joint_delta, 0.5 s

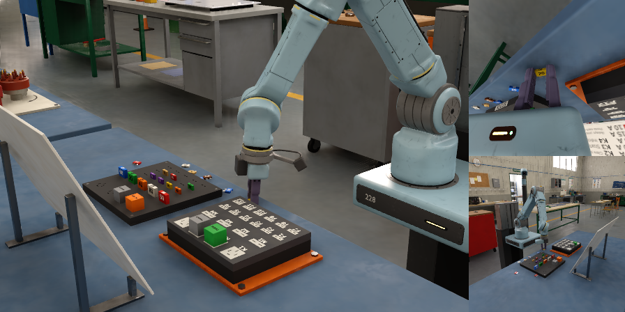R joints -1 34 -20 122 20 27 -20, 487 -110 13, 7 -3 -100, 44 90 0, 18. Torso joints 509. Base. Camera 1204 792 537, -56 -75 -35, -80 60 -2

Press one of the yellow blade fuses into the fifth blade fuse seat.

R535463517481521578499482 B500500500
